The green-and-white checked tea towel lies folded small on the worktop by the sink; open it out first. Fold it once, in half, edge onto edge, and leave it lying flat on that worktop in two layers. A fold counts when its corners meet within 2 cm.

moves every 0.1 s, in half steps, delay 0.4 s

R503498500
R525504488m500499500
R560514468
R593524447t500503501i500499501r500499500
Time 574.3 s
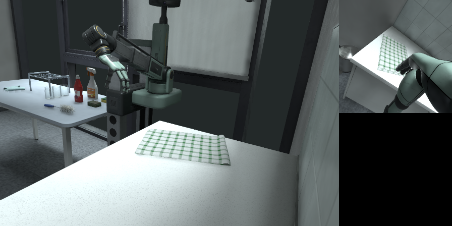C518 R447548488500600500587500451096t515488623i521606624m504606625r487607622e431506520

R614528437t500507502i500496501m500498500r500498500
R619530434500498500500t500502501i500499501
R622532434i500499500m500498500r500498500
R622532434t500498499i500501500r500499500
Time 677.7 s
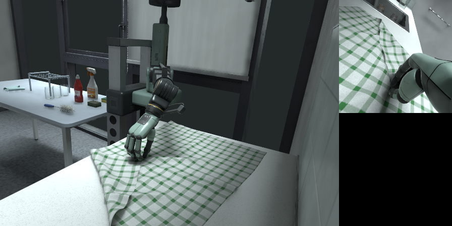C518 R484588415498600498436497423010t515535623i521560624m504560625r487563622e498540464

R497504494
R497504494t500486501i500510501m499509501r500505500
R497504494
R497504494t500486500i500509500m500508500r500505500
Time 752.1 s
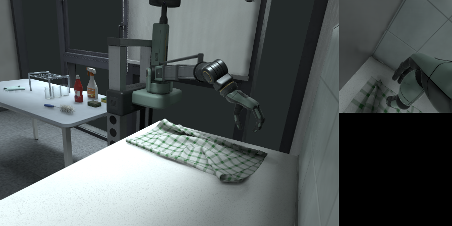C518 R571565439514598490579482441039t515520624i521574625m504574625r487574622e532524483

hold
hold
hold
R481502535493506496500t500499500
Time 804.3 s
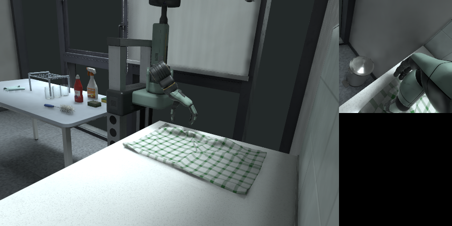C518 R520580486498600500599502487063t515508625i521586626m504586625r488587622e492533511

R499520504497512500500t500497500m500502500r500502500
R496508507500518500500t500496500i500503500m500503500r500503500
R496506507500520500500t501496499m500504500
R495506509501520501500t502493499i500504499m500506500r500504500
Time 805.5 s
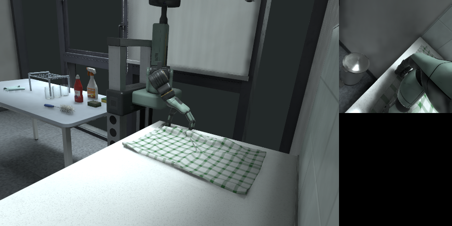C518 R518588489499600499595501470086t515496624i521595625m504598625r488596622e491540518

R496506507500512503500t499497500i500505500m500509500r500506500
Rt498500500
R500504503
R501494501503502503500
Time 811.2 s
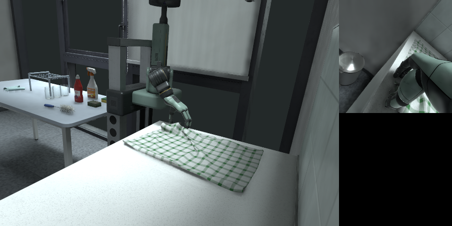C518 R516588492499600498591500458060t515514626i521584626m504593625r487590622e490540526

Rt500497499i500498499m500497500r500497500
hold
Rt501500500i500498500m500496500r500497500
Ri500498500r500497500
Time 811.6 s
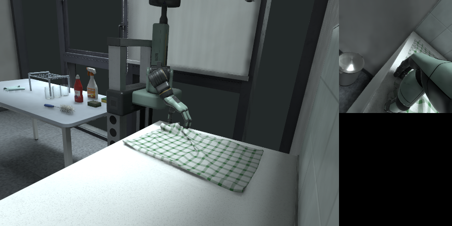C518 R516588492500600498591500458065t515508625i521585626m504591625r487583622e490540526

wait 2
Rm500497500
R500504500500500497500
R500500500498500490500m500498501
R497496500495500482500t500501500i500498500r500499500
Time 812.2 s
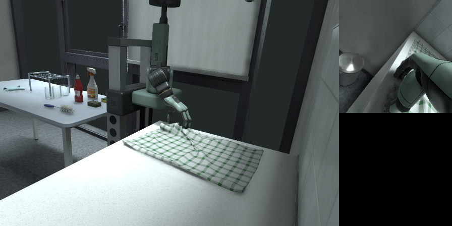C518 R516589492499600498591500458063t515508624i521583625m504588624r487579622e490541526

R496492499493502475500
R493490496491504475500m500499500
R490492490491506478500
R488494483491506483500i500499500r500499500
R488494478492506488500m500499500
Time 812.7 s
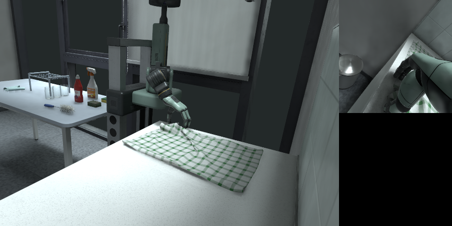C518 R516588492506600496590493458062t515507624i521581625m504586625r487578622e487542527

R491496481t500501500r500499500
R495494485497504494500i500499500
R498488493t500501500m500499500r500499500
R503478497500504497500
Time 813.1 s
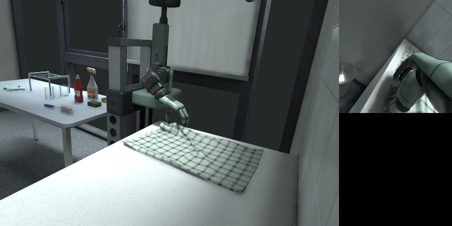C518 R514587490517598491588481456059t515508624i521580625m504585625r487578622e482544528

R514466500500506500500t500501500
R534460499i500499500m500499500r500499500
R551460498500506500500
R562472498t500499500i500506500m500502500r500509500
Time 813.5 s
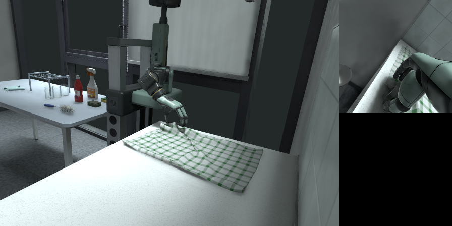C518 R514585488519598490587479455058t515509624i521580625m504584625r487577622e481543527

R555482497500502500500t500495500i500510500m500506500r500513500
R540492499t500492500i500512500m500509500r500515499
R521496498t500490500i500511500m500510500r500512499
Rt500489500i500510500m500510500r500511500
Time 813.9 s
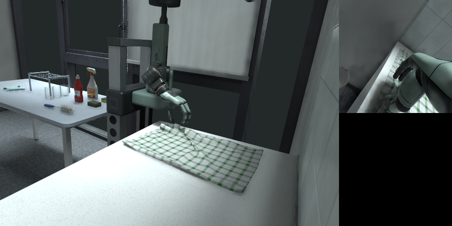C518 R520580488518598490585479452058t515510624i521580625m504584625r487578622e486539528

Rt500490500i500509500m500509500r500509500
Rt500494500
hold
R497498500501508501500t500505500i500495500m500496500r500496500
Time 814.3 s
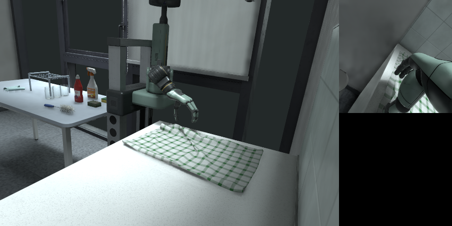C518 R524579488518598490585479452083t515498624i521596625m504596626r487596622e490538528

R486496498502522504500r500495500
R476494497503536506500t500504500i500495500m500496500r500495500
R469494495504546507500t500504500i500495500m500495500r500495500
R467494494504550507500t500505500i500495500r500495500
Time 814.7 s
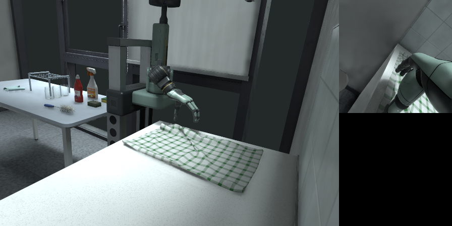C518 R524579488518598490585479451091t515494625i521600625m504600625r487600622e490538528

R467496494506550508500i500495500m500495500r500495500
R469496493506550505500t500504500i500495500m500495500r500495500
R469496493506552505500t500504500i500496500m500495500r500495500
R469498493506552505500t500504500m500496500
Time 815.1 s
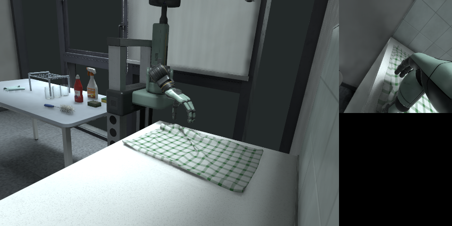C518 R520578487513599489574483434078t515500625i521592625m504594625r487593622e490536533

R469498493506552505500t500504500i500497500m500499500
R471500492506552505500t500514500i500491500m500496500
R473500491507552504500t500501500i501500500m500499500
R473500491506552503500i500503500
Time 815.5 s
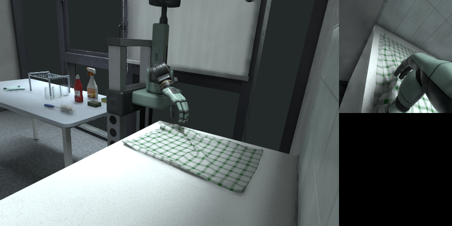C518 R515578486507599490553487416067t515505625i521587625m504588626r487587622e492535537

R473502491506552503500
R473504491506552503500
R474504490506552503500
R474506490506552503500
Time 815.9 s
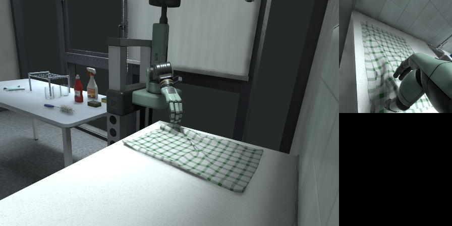C518 R510578485503600492529492405061t515510625i521585625m504586626r487587622e495534539

R474506490507552501500
R480506492504544501500
R486504495503530500500
hold
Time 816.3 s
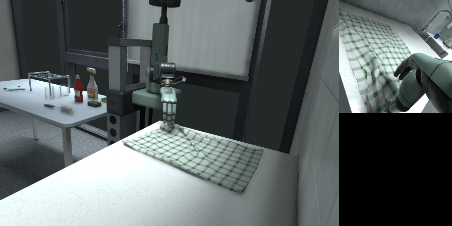C518 R505579484500600495502495400064t515508625i521586625m504586625r487587622e499534538

hold
hold
hold
R501514499500500497500
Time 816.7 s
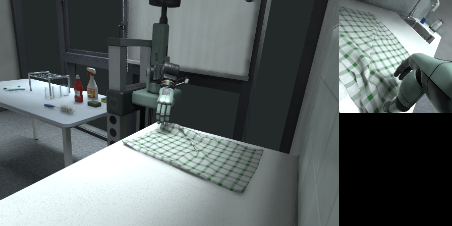C518 R503580483500600497482497402064t515508625i521586625m504586625r487587622e501534536

R500530500498500493500
R500542500498500490500
R499544501498500487500
R500536500
R500528500
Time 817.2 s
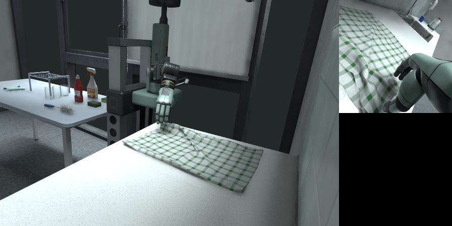C518 R502580483500600497482497402064t515508625i521586625m504586625r487587622e501535536

R501518499
Rt500498500i500502500m500502500r500502500
R499506499500506500500t500497500m500503500
R497506497500510500500
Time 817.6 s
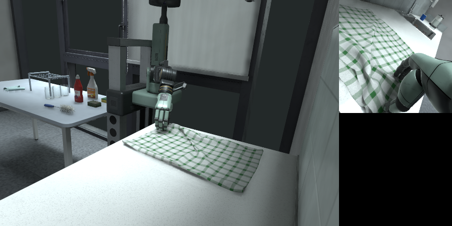C518 R502587483506600496481498402064t515508625i521586625m504586625r487587622e498541537

R496506496499514501500t500494500i500503500m500505500r500503500
R496506496499514501500t499496500i500501500m500503500r500501500
R494506495499514501500t499492500i500504500m501506500r500504500
R494506495499514501500t499494500i500502500m501504500r500502500
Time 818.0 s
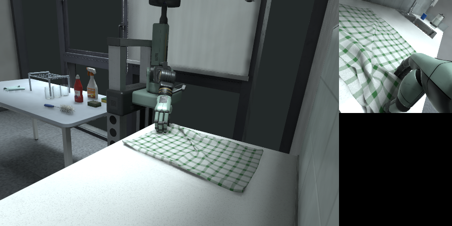C518 R502588483507600496480498402066t515507624i521588625m504588625r487589622e498541537

R494506495499514501500t499491499i500505500m500507500r500505500
R494506495499514501500i500503500r500503500
R496506496499512501500t499490499i500505500m499508500r500505500
R494504495499512501500t500493499i500502500m500505500r500502500
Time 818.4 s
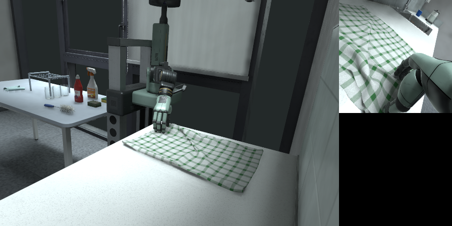C518 R501588482507600496473498404075t515502625i521591625m504592625r487592622e499541536

R496504496500512500500t500491498i500505500m500507499r500505500
R494504495499510501500m500505499
R496504496499510501500t501493498i500505500m499507499r500505500
R496504496499510501500t501496499i500501500m499504500r500502500
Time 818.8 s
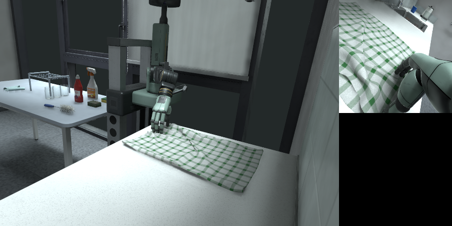C518 R500588481506600496466498406089t515494624i521597625m504599625r487597622e500541535

R496502496500510500500t501495498i500503499m499506500r500504500
R494502495500510500500
hold
Rt500501500
